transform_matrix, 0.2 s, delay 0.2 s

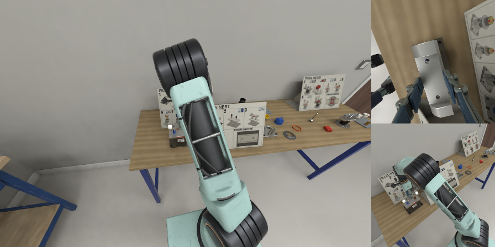R 563 39 164, 0 0 -100, 100 -7 0, 44. Base. Head -12 43. Camera 2 118 696, 72 -15 -68, -20 -98 0
matrix: 0.070 0.998 0.000 0.563 0.998 -0.070 -0.001 0.039 -0.001 0.000 -1.000 0.164; gripper: 0.044
base: 0.000 0.000 0.000
head: -0.202 0.751

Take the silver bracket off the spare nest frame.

matrix: 0.070 0.998 -0.001 0.563 0.998 -0.070 -0.001 0.039 -0.001 -0.001 -1.000 0.174; gripper: 0.032
